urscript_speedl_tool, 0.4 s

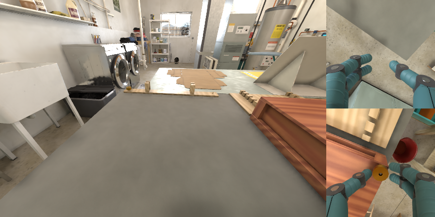R 665 137 273, -1 100 0, 95 1 32, 31, tips 0 -25 146, 12 23 147, -12 24 147. L -313 138 108, 0 100 0, 43 0 -90, 31, tips 0 25 146, 12 -23 146, -12 -24 147. Base. Head -30 32. Camera 249, 0 53 85, 100 0 0

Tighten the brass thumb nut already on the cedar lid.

speedl(in_tool([0.001, -0.002, 0.000, 0.00, 0.00, -1.15]), a=5) # right
rq_move(193) # right
set_thumb([0.000, 0.000, 0.000]) # right
set_index([0.000, 0.000, 0.000]) # right
set_middle([0.000, 0.000, 0.000]) # right
speedl(in_tool([0.000, 0.000, 0.000, 0.00, 0.00, 0.00]), a=5) # left
rq_move(193) # left
set_thumb([0.000, 0.000, 0.000]) # left
set_index([0.000, 0.000, 0.000]) # left
set_middle([0.000, 0.000, 0.000]) # left
set_base([0.000, 0.000, 0.000])
set_head([0.00, 0.00])
